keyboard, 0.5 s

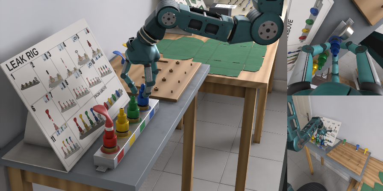R -5 527 1141, 0 100 0, 98 0 -19, 31, tips 0 -23 152, 21 12 152, -20 12 152. Base. Camera 605, 0 43 90, 100 0 0

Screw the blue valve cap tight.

> x12 thumb 0 7 0 index -6 -4 0 middle -1 0 0
